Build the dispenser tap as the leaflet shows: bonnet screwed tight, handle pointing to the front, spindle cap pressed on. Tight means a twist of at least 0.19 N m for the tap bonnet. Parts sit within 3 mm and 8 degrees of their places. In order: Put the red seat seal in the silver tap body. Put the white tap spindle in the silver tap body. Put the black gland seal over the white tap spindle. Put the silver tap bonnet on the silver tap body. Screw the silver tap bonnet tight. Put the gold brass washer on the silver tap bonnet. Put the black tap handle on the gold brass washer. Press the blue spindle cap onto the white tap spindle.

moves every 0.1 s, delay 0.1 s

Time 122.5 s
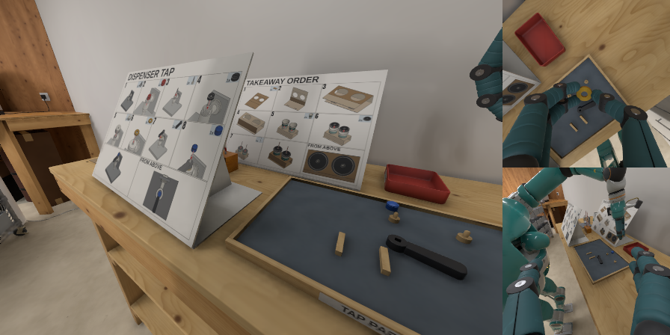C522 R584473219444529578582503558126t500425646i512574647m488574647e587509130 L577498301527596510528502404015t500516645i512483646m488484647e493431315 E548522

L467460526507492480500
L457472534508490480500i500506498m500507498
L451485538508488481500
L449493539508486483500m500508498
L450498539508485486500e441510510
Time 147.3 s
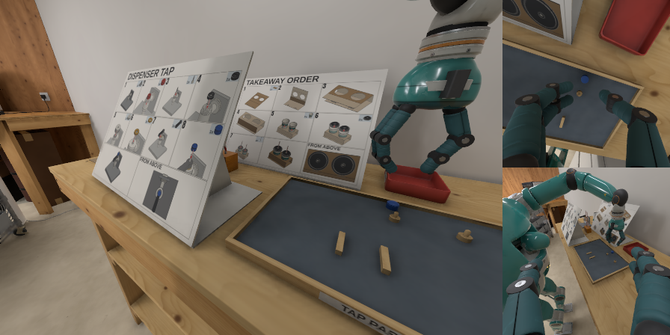C522 R584472220444530578582503558126t500425646i512574647m488574647e588509130 L566527320502600502596498473038t500528646i512473646m488473647e493447323 E548522

L500518500
L500511500
hold
L500501500
hold
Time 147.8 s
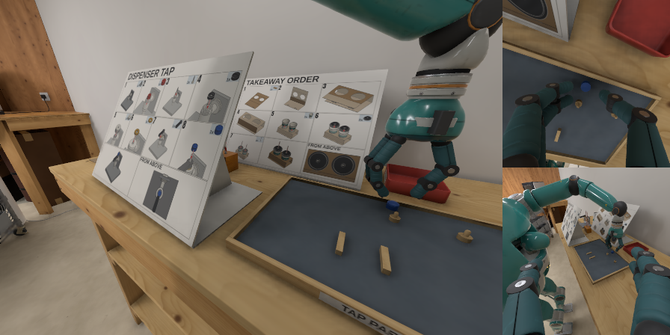C522 R584472220444529578582503558126t500425646i512574647m488574647e588509130 L566536320501600502597499474038t500528646i512473646m488473646e496452323 E548522

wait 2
L500504500t500495500i500504500m500505500
L500509500
L500512500t500495500i500504500m500505500
L500512500t500495500i500504500m500505500
L500510500t500495500i500504500m500505500
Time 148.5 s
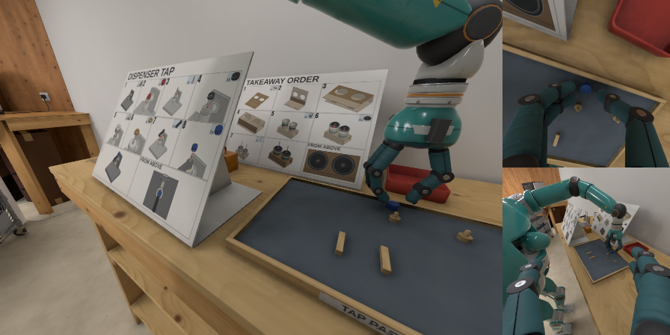C522 R584472220444529578582503558126t500425646i512574647m488574647e587509130 L566540320501600502597499474029t500523646i512477646m488477646e496454323 E548522

L500508500t500495500i500504500m500505500
Lt500495500i500504500m500505500
Lt500495500i500504500m500505500
Lt500495500i500504500m500505500
Lt500495500i500504500m500505500
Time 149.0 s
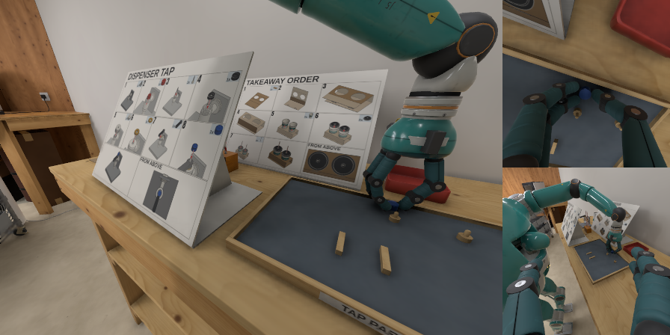C522 R584472220444529578582503558126t500425646i512574647m488574647e588509130 L566543320501600502597499474015t500516646i512482646m488484647e496456323 E548522

Lt500499500i500504500m500501500
Li500504500
Lt500497499i500501500m500502499
Lt500493497i500502499m500505498
Lt500490496i500503498m500507497
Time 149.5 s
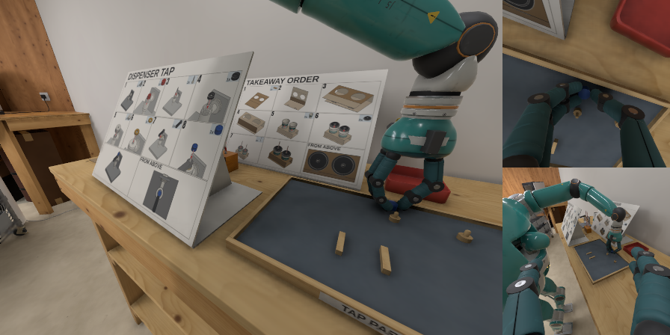C522 R584472220444529578582503558126t500425646i512574647m488574647e588509130 L566543320501600502597499474011t500514646i512486647m488486647e496456323 E548522

Lt500492497i500504498m500507498
L500498500i500505498
L501488500
L501475501e496484498
L500462501500501498500t500493497e491475499
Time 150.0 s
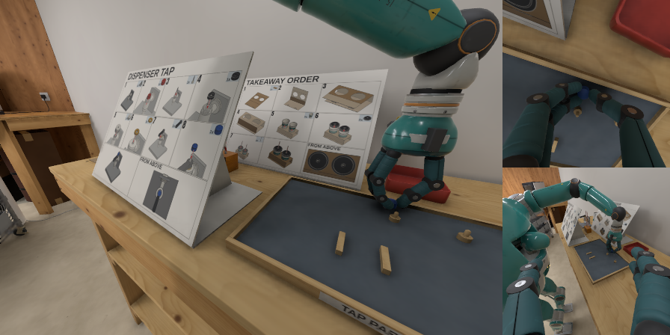C522 R584472220444529578582503558126t500425646i512574647m488574647e587509130 L566541320501600502597499474008t500512645i512485646m488487647e496455323 E548522

L499452500501501496500i500506498m500507497
L499445499504502493500t500492497
L499439500506503489500
L499434500509504484500
L496435501511505481500
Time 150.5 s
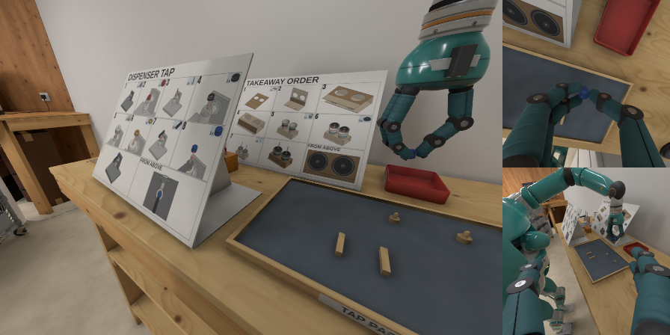C522 R584473220444529578582503558126t500425646i512574647m488574647e587509130 L566515320512599507595490471008t500512645i512486646m488487646e487439323 E548522

L487439507513504480500m500507498
L476446516514502480500t500491497i500506498e440472504
L463461526515498481500
L453475532516495483500t500491496i500507498m500508497
L448487536516494487500
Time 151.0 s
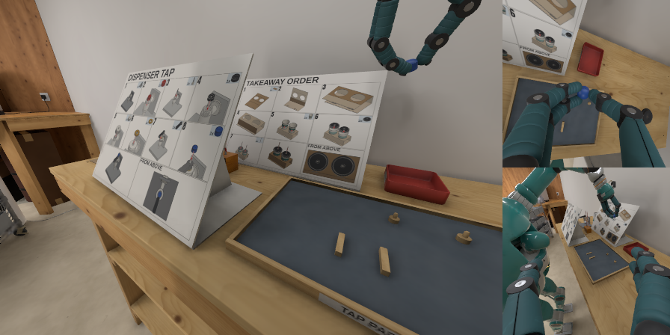C522 R584473219444529578582503558126t500425646i512574647m488574647e587509130 L556484326547583529586466461008t500511646i512486646m488487647e458423326 E548522

L447494538516493491500m500509497
L447498539514492496500i500507497
L447499538511491500500e452518497
L447500538508491504500e455517494
L448500538506491507500e461518493
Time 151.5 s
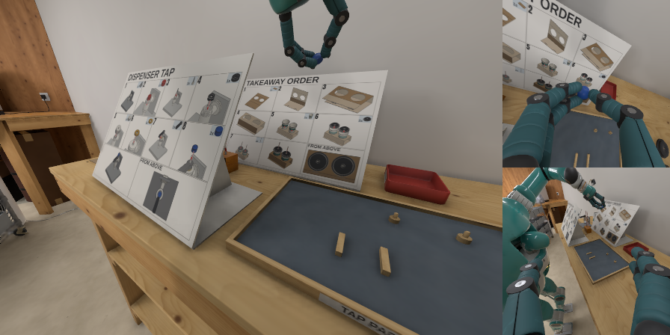C522 R584473220444529578582503558126t500425646i512574647m488574647e587509130 L527480347552565556586464463008t500511645i512486646m488487647e425431327 E548522

L448499540505491508500e464517491
L448500540502491509500
L448499539497491511500
L448499539491491513500
L449498540486492514500
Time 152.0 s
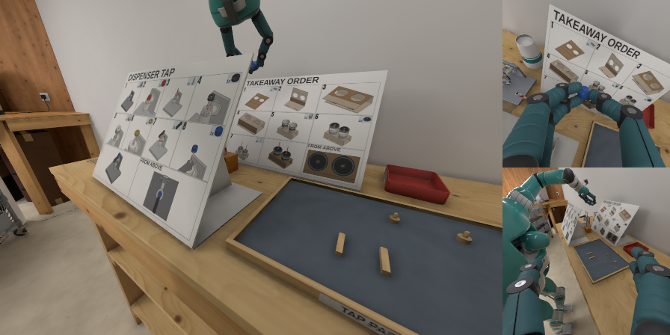C522 R584473220444529578582503558126t500425646i512574647m488574647e587509130 L498480368531569565595480476008t500511645i512486646m488487647e406441322 E548522

L449498541481493513500
L449499541478493512500
L450501541477494510500
L455507537478495507500
L460512533481495505500
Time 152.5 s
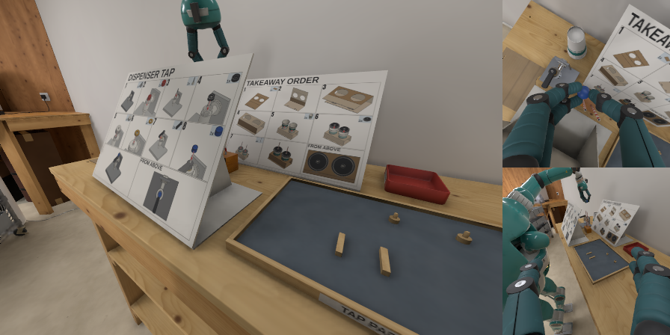C522 R584473220444529578582503558126t500425646i512574647m488574647e587509130 L469481389506592538600496493007t500511645i512486646m488488647e407441323 E548522

L462520531482495504500
L465533528483496503500
L473543523486497502500
L484545514490499501500
L493540506494500500500e514513508
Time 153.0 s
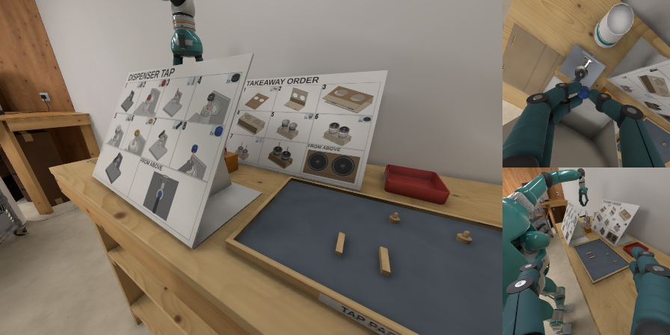C522 R584473220444530578582503558126t500425646i512574647m488574647e587509130 L450495403499600505600501501007t500511645i512486646m488488647e423442331 E548522

L498532501e505508505
L500522500500500500500e501505503
L500514500
L500508500
hold
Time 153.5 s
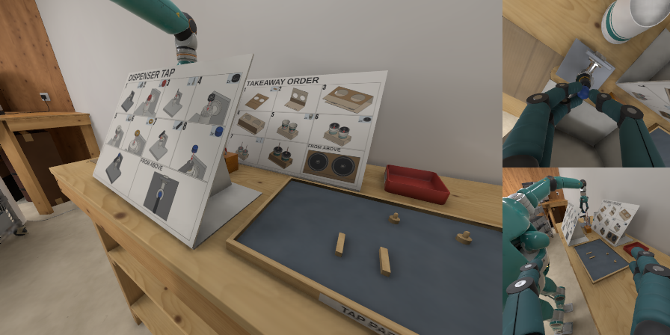C522 R584473220444529577582503558126t500425646i512574647m488574647e587509130 L448511404499600499600501500007t500511645i512486646m488488647e427447334 E548522

hold
hold
hold
hold
L500501500
L501503499
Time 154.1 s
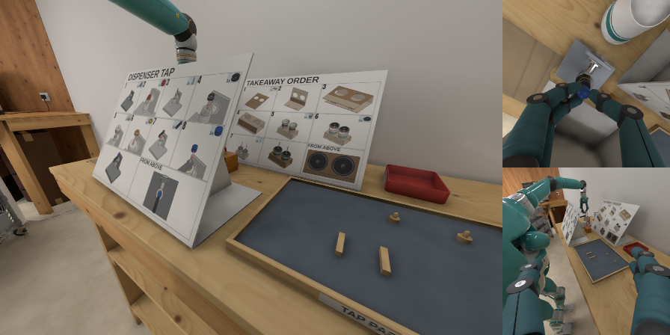C522 R584473220444529578582503558126t500425646i512574647m488574647e587509130 L448511404499600500600501500007t500511645i512486646m488488647e426447334 E548522

L502505498500500501500
L501506499
L500506500
L500505500
L500503500
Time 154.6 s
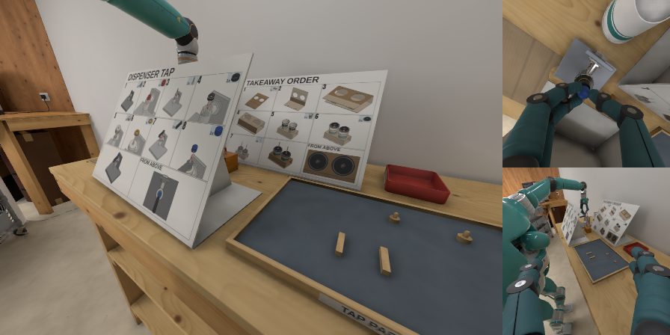C522 R584473220444529578582503558126t500425646i512574647m488574647e587509130 L448514404498600500600502500007t500511645i512486646m488488647e426448334 E548522

L500502500
L500502500
L500503500
hold
L500502500
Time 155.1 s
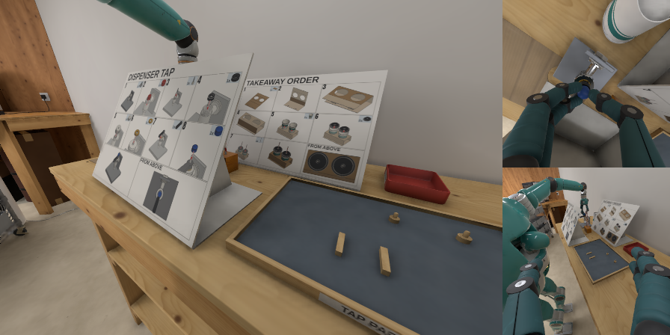C522 R584473220444529578582503558126t500425646i512574647m488574647e587509130 L448515404498600500600502500007t500511645i512486646m488488647e426448334 E548522

hold
hold
Lt500492497
Lt500496498i500503499m500504498
Lt500501500i500499500m500499500
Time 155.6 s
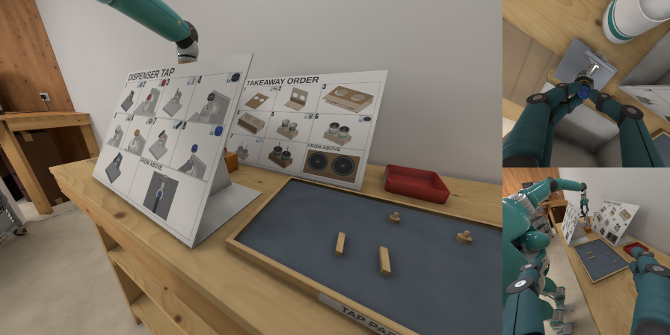C522 R584473220444529578582503558126t500425646i512574647m488574647e587509130 L448515404498600500600502500008t500512645i512486646m488488647e426448334 E548522

Lt500501500i500498500m500498500
Lt500502500i500497500m500497500
Lt500503500i500496500m500496500
Lt500503500
Lt500503500
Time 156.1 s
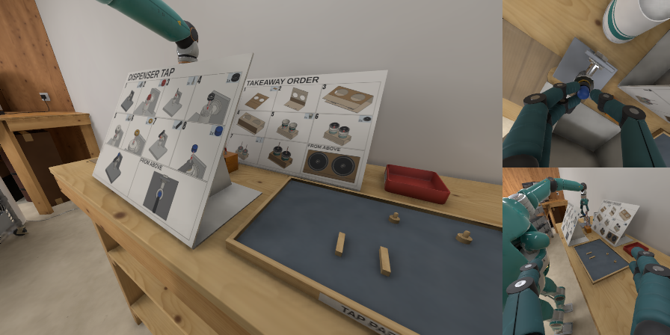C522 R584473220444529578582503558126t500425646i512574647m488574647e587509130 L448515404498600500600502500015t500515646i512482646m488484647e426448334 E548522

Lt500503500i500501500
L500497500
L500492500
L499490500
L497490501
L497493501i500500501
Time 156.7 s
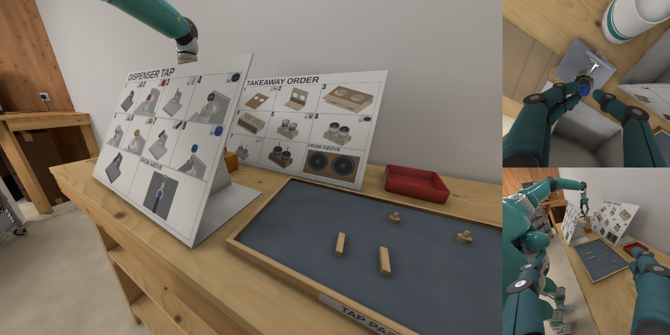C522 R584473220444529578582503558126t500425646i512574647m488574647e587509130 L448513404498600500600502500019t500518646i512482646m488482647e426447334 E548522

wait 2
Lt500499500i500501500m500502500
Lt500495500i500506500m500506500
hold
Lt500495500i500506500m500506500
Lt500495500i500506500m500506500
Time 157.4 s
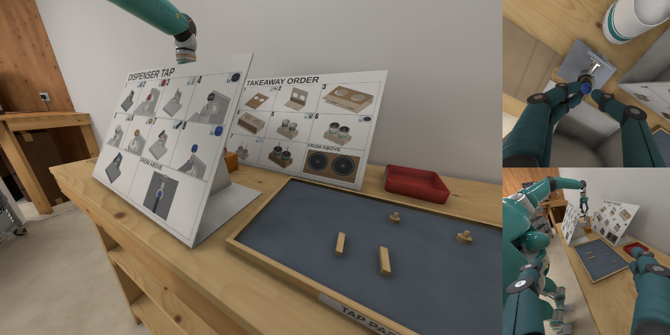C522 R584473220444529578582503558126t500425646i512574647m488574647e587509130 L447511404498600500600502500012t500515646i512486647m488486647e426447334 E548522

Lt500495500i500506500m500506500
Lt500495500i500506500m500506500
Lt500495500i500505500
Lt500494498i500505498m500505498
L500501500t500487494i500511495m500511495
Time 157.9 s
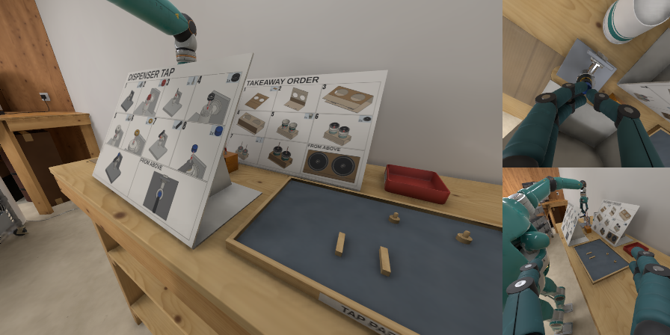C522 R584473220444529578582503558126t500425646i512574647m488574647e587509130 L447511404498600500600502500000t500507646i512495647m488495647e426447334 E548522

L500503500t500483491i500514493m500514493
L500504500t500484491m500513493
L500504500t500492496i500506497m500507497
L500504500t500499500i500501500m500502500
L499505500t500501500i500499500m500500501
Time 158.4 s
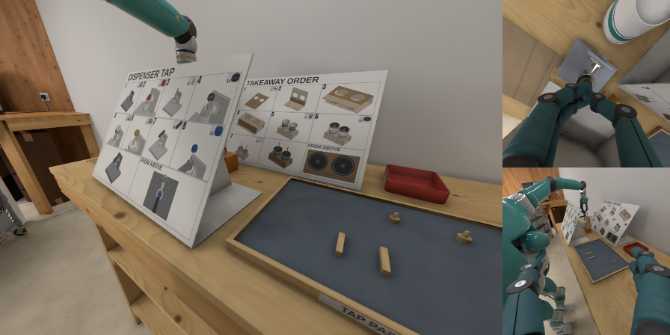C522 R584473220444529578582503558126t500425646i512574647m488574647e587509130 L447512404498600500600502500000t500503644i512498646m488498645e426447334 E548522

L499506500t500501500
L499507500t500494497i500506497m500506497
Lt500485492i500513494m500513493
Lt500483490i500516492m500516491
Lt500484491m500515492
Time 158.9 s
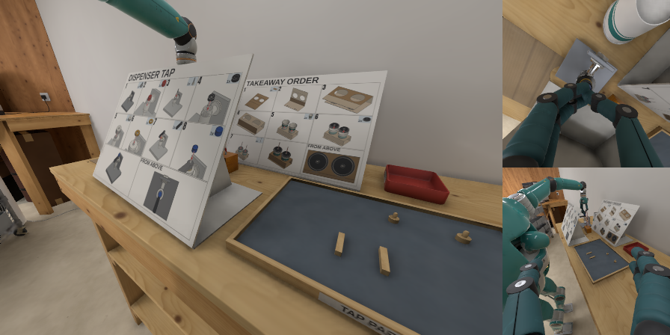C522 R584473220444529578582503558126t500425646i512574647m488574647e587509130 L447513405498600500600502500000t500502643i512497646m488497646e426448334 E548522

Li500514493
hold
L499498500t500492496i500508496m500508496
L499487500t500514502i500487501m500487501
L499473499506500500500t500536503i500469502m500469502
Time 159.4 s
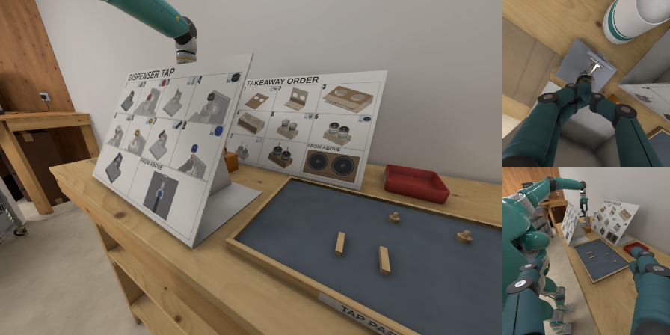C522 R584473220444529578582503558126t500425646i512574647m488574647e587509130 L447512404498600500600502500000t500502643i512498645m488498645e426447334 E548522

L499463497516500500500t500541503i500463502m500463502
L498465492523500499500
L498473489526500499500i500483499m500483499
L499479487527500499500
L501485482524500499500
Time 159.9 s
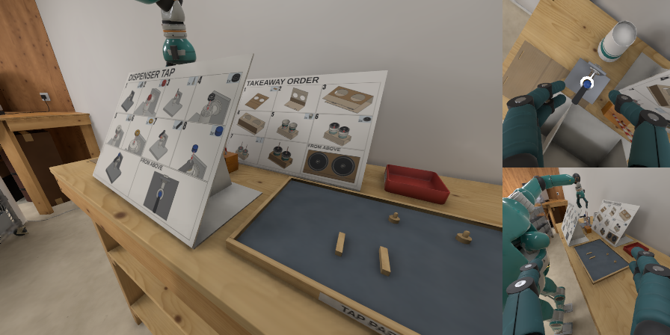C522 R584473220444529578582503558126t500425646i512574647m488574647e587509130 L447496402499594534600501501066t500543646i512460647m488460647e406444324 E548522

L500490475521500500500
L500495477514501500500m500499500e476516482
L500498483e488511491
L501501492500500500500
L500501497
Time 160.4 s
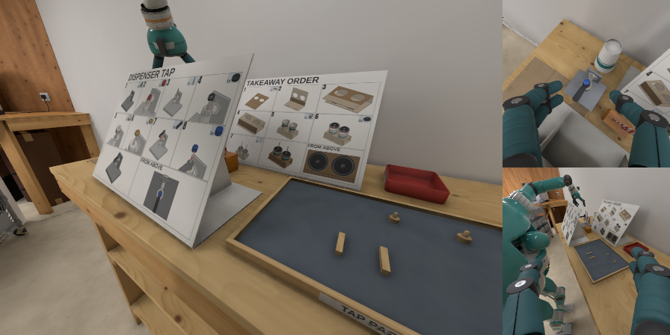C522 R584473219444529578582503558126t500425646i512574647m488574647e587509130 L447492392500582558600500501069t500544646i512457647m488457647e390453313 E548522

hold
L500500500
hold
hold
hold
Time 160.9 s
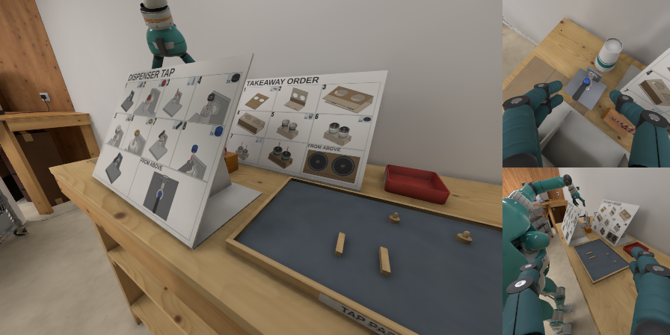C522 R584473220444529578582503558126t500425646i512574647m488574647e587509130 L447492392499582557600500501069t500544646i512457647m488457647e389453312 E548522

hold
hold
hold
hold
hold
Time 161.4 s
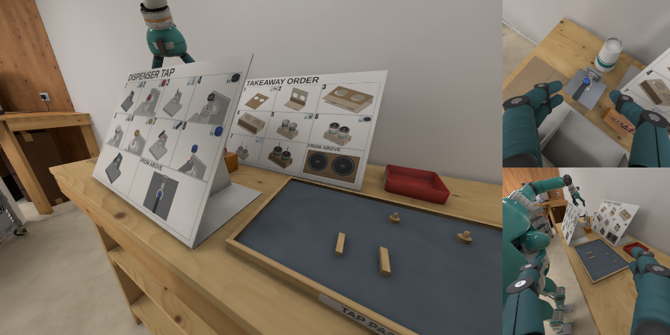C522 R584473220444529578582503558126t500425646i512574647m488574647e587509130 L447492392499582557600500501069t500544646i512457647m488457647e389453312 E548522

done
